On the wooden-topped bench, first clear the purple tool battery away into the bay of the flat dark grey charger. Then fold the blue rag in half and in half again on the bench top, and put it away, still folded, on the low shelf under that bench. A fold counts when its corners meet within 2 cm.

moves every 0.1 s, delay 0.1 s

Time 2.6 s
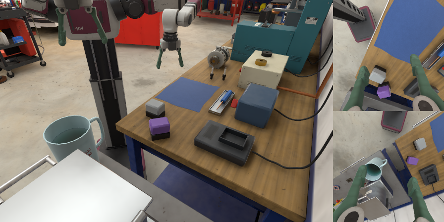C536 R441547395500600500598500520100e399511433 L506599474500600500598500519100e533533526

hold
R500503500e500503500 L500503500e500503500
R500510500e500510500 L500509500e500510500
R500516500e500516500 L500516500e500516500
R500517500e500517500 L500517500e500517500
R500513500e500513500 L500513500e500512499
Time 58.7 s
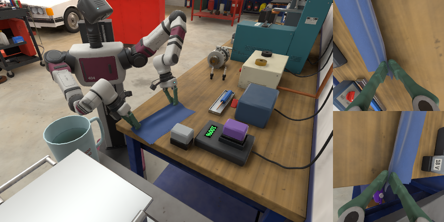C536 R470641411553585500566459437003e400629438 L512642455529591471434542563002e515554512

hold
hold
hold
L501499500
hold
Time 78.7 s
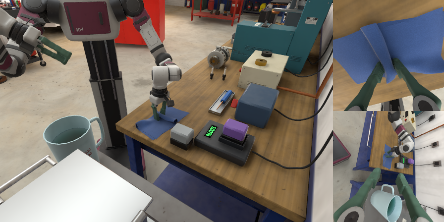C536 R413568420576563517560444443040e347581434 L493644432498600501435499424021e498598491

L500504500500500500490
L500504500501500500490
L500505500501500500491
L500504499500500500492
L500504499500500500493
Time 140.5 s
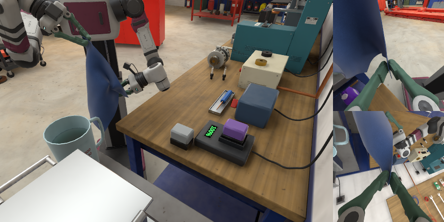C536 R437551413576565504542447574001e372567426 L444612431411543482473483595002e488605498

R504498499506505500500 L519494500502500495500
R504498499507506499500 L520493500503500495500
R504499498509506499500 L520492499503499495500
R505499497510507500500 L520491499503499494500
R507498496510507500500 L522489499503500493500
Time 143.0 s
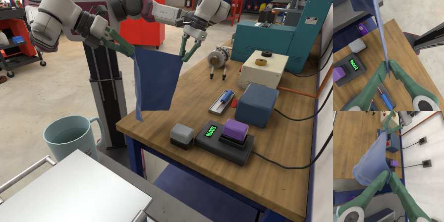C536 R475556402579559517554447435001e393553428 L518577443463592487438486577002e532553502

R510508501509507503500 L515485510501496495500
R510508502509507504500 L513485509501496496500
R509508502508506504500 L511485508501497496500
R508509502507506503500 L510485508501497496500
R508509501507506503500 L509485507501497496500
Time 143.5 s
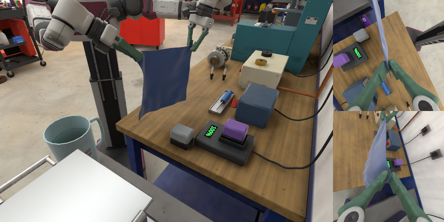C536 R481561403577562518548463420001e397550429 L526569448473595486432491572002e534543508

R507508501507505503500 L508486506501497497500
R504505501 L504491504
R501501500501501500500
L500500500500500499500
R499500500
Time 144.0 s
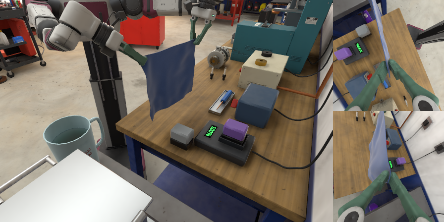C536 R483564403576562518544472415001e399549431 L529564450477596486429493570002e534538510

hold
hold
hold
hold
hold
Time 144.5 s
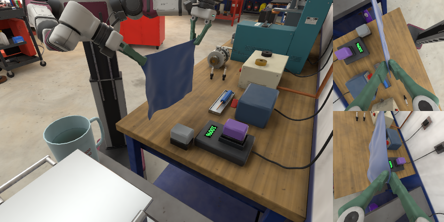C536 R483564403576562518544471415001e399549431 L529564450477596486429493570002e534538510

hold
hold
hold
hold
hold
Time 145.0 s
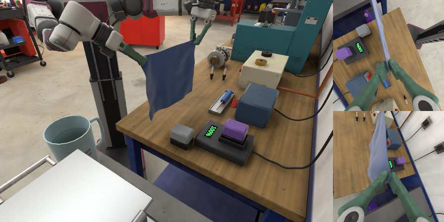C536 R483564403576562518544471415001e399549431 L529564450477596486429493570002e534538510

hold
hold
hold
hold
hold
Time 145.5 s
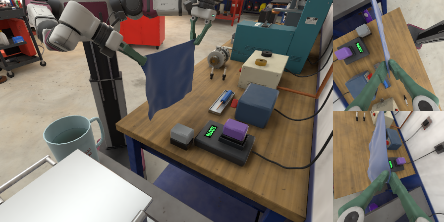C536 R483564403576562518544471415001e399549431 L529564450477596486429493570002e534538510

hold
hold
hold
hold
hold
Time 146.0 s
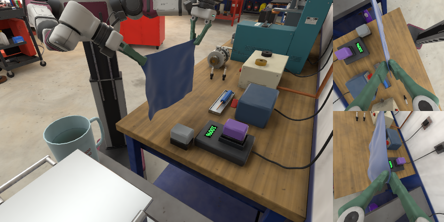C536 R483564403576562518544471415001e399549431 L529564450477596486429493570002e534538510

hold
hold
hold
hold
hold
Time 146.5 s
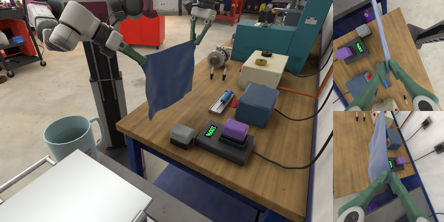C536 R483564403576562518544471415001e399549431 L529564450477596486429493570002e534538510

hold
R500501500 L500502500
R500508500e501506500 L500508500e500508500
R500515500e500514500 L499515500e500516500
R500517500e500517500 L500517500e500518500
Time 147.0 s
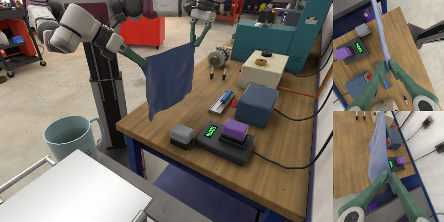C536 R483566403576563518544471415001e399550431 L529567450477596486429493570002e534539510

R500513500e500513500 L500513500e500514500
R499506500 L500506500
hold
hold
hold
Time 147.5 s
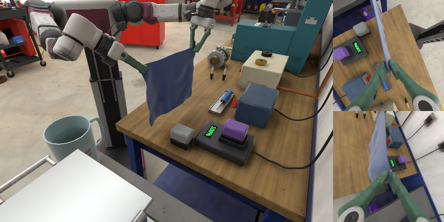C536 R483571403576562518544471415001e399556431 L529571450477596486429493570002e534545510

hold
L500500500
hold
hold
hold
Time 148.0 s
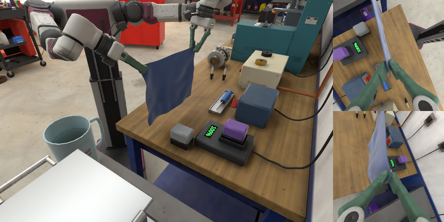C536 R483571403576562518544471415001e399556431 L529571450477596486429493570002e534545510

hold
R500500500
hold
hold
hold
